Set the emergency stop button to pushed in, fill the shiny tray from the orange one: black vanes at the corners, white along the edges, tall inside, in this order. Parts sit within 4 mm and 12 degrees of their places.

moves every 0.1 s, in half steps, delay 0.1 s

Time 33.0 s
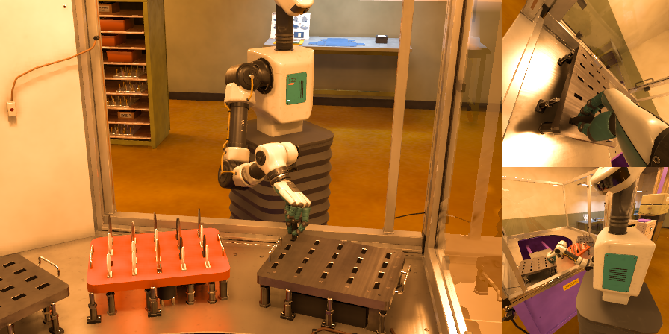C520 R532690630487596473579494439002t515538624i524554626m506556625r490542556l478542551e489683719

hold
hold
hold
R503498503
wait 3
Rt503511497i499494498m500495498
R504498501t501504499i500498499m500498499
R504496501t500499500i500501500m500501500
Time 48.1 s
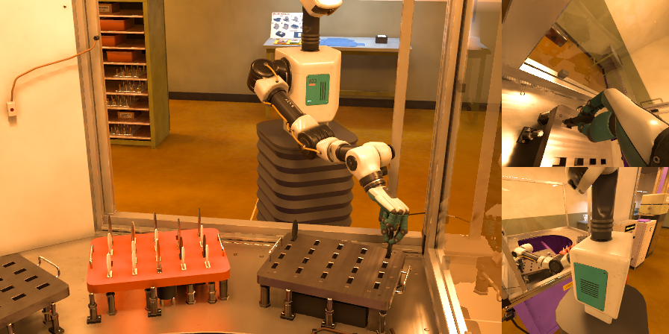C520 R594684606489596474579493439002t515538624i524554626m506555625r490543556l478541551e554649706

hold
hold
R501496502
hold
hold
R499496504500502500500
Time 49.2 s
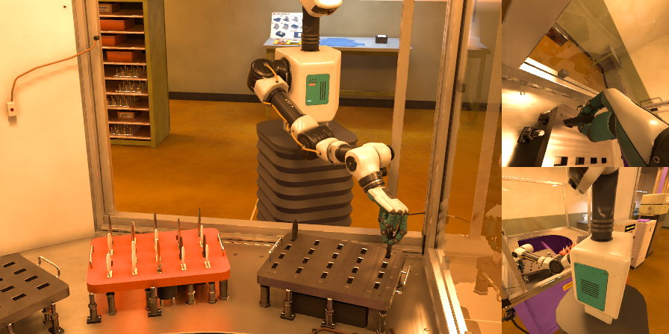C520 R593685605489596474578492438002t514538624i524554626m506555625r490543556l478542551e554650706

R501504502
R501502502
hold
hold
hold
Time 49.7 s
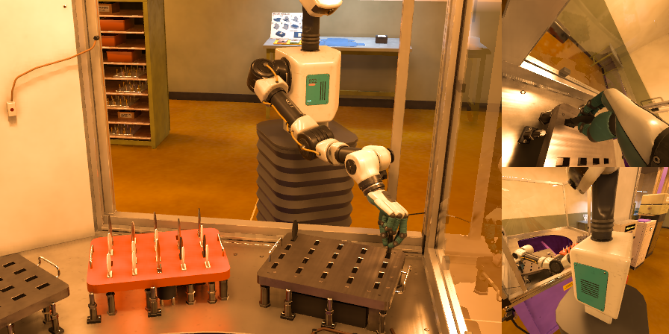C520 R593687605489596474578492438002t514538624i524554626m506555625r490543556l478541551e554650706

hold
hold
R499496504
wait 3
R501506502
R501516504
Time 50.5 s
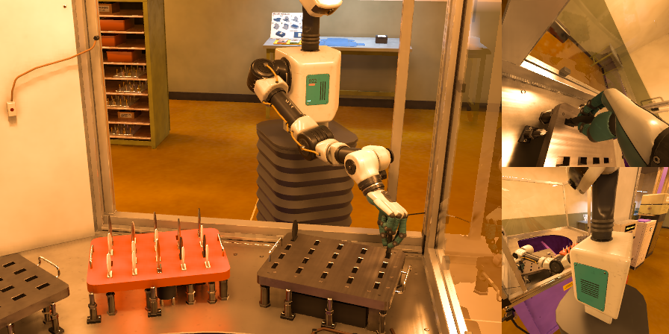C520 R593687605489596474578492438002t514538624i524554626m506555625r490543556l478541551e554650706

R501518504
R501512504
R501502502
hold
hold
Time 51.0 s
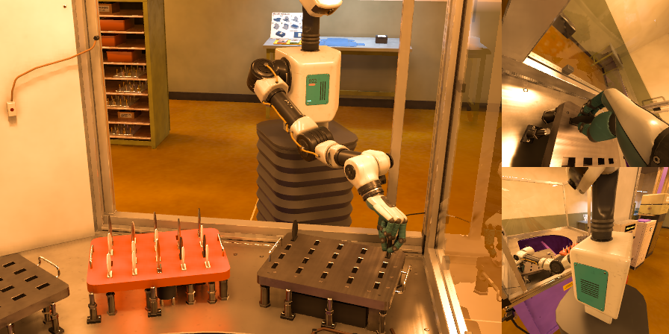C520 R593690605489596474578492438002t514538624i524554626m506555625r490543556l478541551e553651706

R501496502t501507498i499496499m500497499
Rt500501500i500499500m500499500
R502494500t500498500i500502500m500502500
R502490500t500496500i500504500m500504500
R502476500t500490499i501513499m500511499r500499502l500499501
R503456503t501489500i500513500m500510500r500497503l500499504
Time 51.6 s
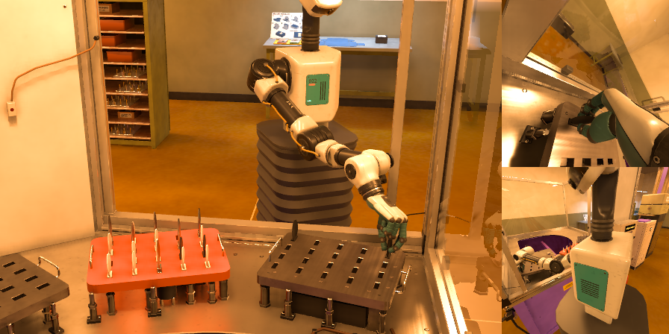C520 R593690605489596474578492438008t514535624i524557626m506558625r490543556l478541551e553650706

R503424503t501493500i500509500r500498506l500499503
R503404505r500499504l501499505
R501408504r500500503l500500503
R501432504r500500502l500500503
R501464502r500500502l500500502
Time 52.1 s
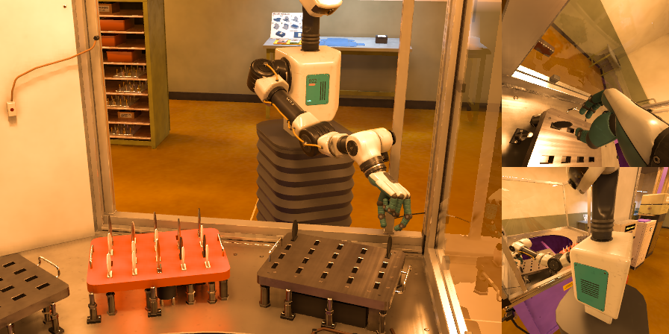C520 R593672605489596473578492438027t515526624i524568626m506567625r490540562l478540557e555646704

Rr500500502
Rr500500502
Rr500500502l501500501
Rr500500502
R501496504l500499501 B501496496
B505484484
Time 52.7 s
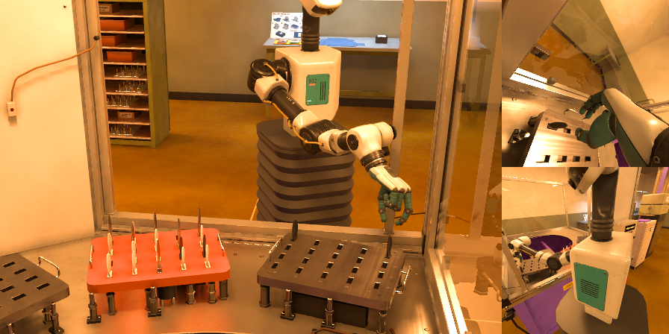C520 R594669605489596474578492438027t515526624i524568626m506567625r490540565l479540559e555644703

B509469469
B512457457
B513451451
Rl501500500 B513454454
B510465465
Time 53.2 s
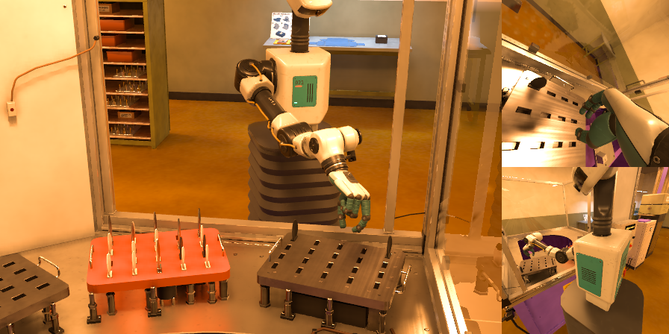C520 R558669593485596475570492429027t515526624i524568626m506567625r490540566l478539560e531644695

B506481481
hold
hold
hold
hold
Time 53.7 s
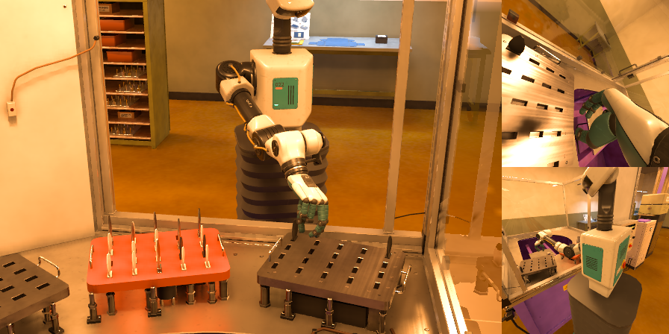C520 R539669588484596476566492425027t515526624i524568626m506567625r490540566l479539560e519644692

hold
hold
hold
hold
hold
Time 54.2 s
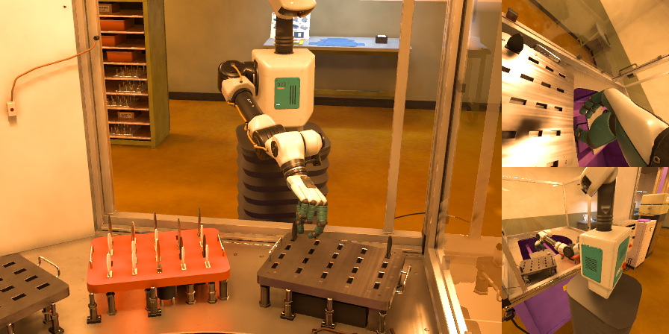C520 R537669587484596476566492425027t515526624i524568626m506567625r490540566l479539560e518644691

hold
R482496508500494500500
R455496514500486502500
R422498524501476502500
R401498533501470504500
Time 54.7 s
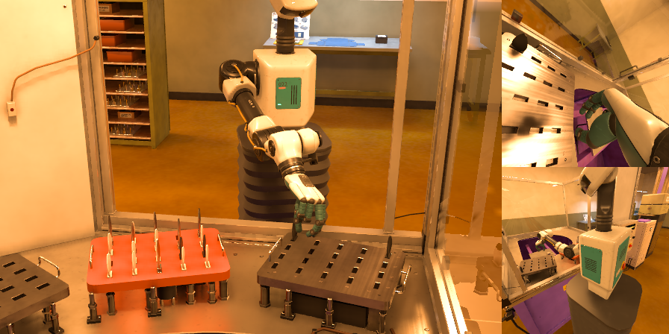C520 R534669589485596475569492428027t515526624i524568626m506567625r490540566l479539560e516646692

R385496537501464504500
R385496537501462504500
R382496536503462505500
R384498537503462503500
R384496537503462503500
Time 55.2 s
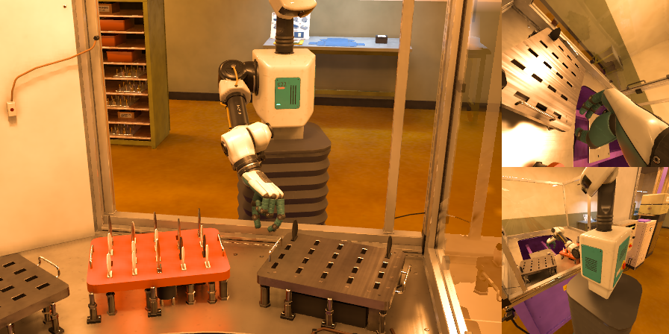C520 R508669596489595472587496450027t515526624i524568626m506567625r490540566l479539560e496655691

R384496537501462502500
R384496537501462504500
R388496536501464504500
R410496529503472503500
R437494521501480502500
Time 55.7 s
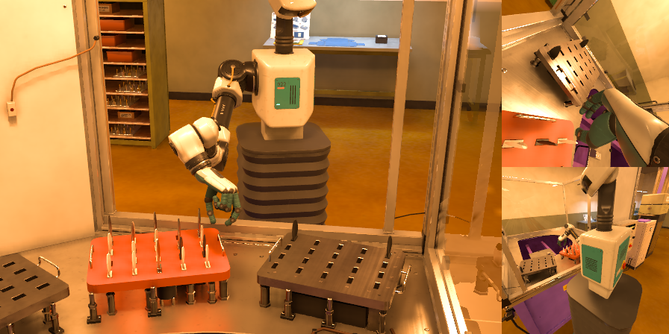C520 R480669604495595470598499480027t515526624i524568626m506567625r490540566l479539560e470654692

R470496513
R490496506500496500500
hold
hold
hold
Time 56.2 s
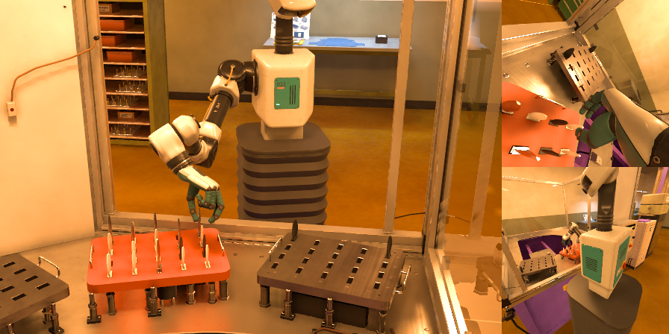C520 R471669607497595470599500489027t515526624i524568626m506567625r490540566l479539560e463651692

R501516502t500505500i500494500m500495500
R501542502
R501576502t500505500i500493500
R501594502t500504500i500493499m500495500
R501584504t500504500i500493499m500495500
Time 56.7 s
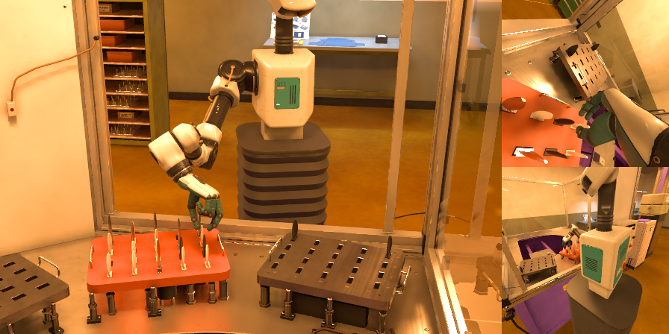C520 R471677607497595470599500489017t515531624i524562626m506563625r490540566l479539560e464654694

R501556504t500504500i500494500m500495500
R501522502500500502500t500504500i500495500m500495500
R503506503t500505500i500495500m500495500
Rt500505500i500497500m500495500
Rt500502499m500499499
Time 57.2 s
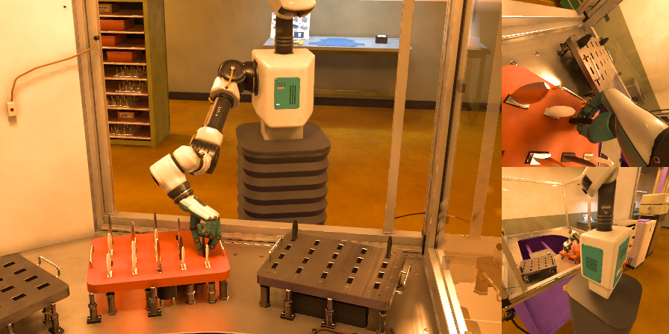C520 R471690607497596471599500489005t515535625i524554626m506556626r490540566l479539560e465658696

Rt500507497i498497498m500498498r500500499l500500499
Rt501512495i498494497m500495497r500500497l500500497
Rt501516495i498493497m500494497
Rt502514495i498492497r500500497
Rm499494497r500500497l501501497
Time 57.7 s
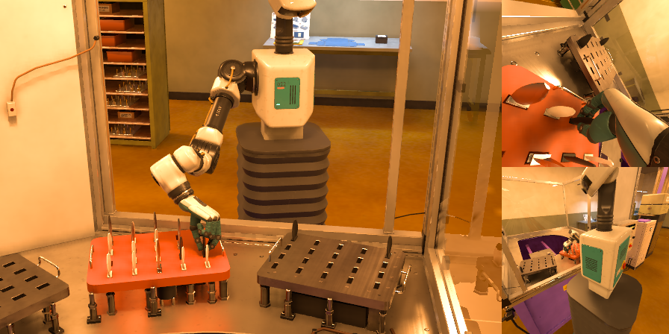C520 R471690607497596471599500489002t515537624i524553625m506555625r490540563l479539557e465658696

hold
R501490502r500500497
R501482502r500500497l500500498
R501464502
R501446502r499501498l500500498
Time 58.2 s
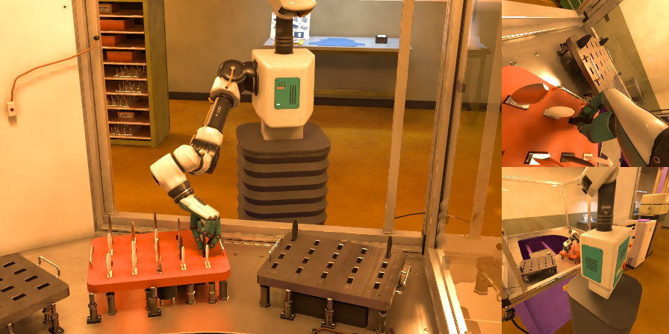C520 R471689607497596471599500489002t515537624i524554626m506555625r491540559l479540554e465657696

R501416502
R506392501
R519380497500506500500t501513496r500501499l500501499
R539390491500512498500
R572420483500520498500
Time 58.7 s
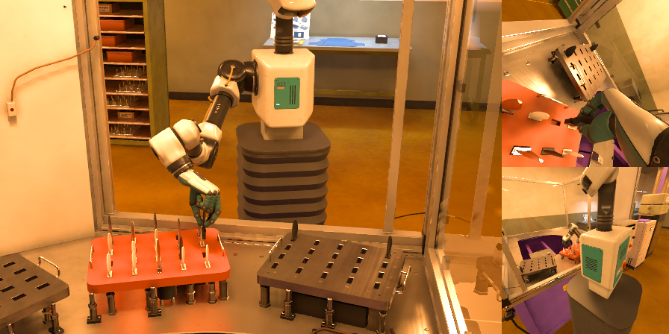C520 R472669606496595470599500488002t515537624i524554626m506555625r490541557l479540552e464651692

R601450476499528498500r500501499l500501499
R617478470499534498500
R619490468499536498500
R619498468499536498500
R617504470497536497500
